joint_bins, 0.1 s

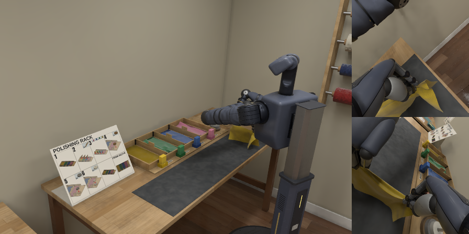R joints 55 30 -47 74 89 -89 -69, 559 -141 128, 0 0 -100, -20 98 0, 0, tips 16 48 121, 25 44 124, 4 48 123, -11 43 56, -22 42 51. L joints 67 7 -86 100 60 -59 14, 394 -170 128, -1 0 -100, -20 98 1, 0, tips 15 -39 123, 26 -47 125, 6 -48 125, -10 -43 56, -22 -42 51. Torso joints 732. Base. Camera -1022 1304 1009, 80 -47 -38, -50 -87 4

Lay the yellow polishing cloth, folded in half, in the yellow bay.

129 129 129 129 128 128 132 0 128 128 128 128 128 128 128 128 128 128 128 128 128 128 128 130 129 130 128 134 127 123 0 128 128 128 128 128 128 128 128 128 128 128 128 128 128 128 128 128 128 128
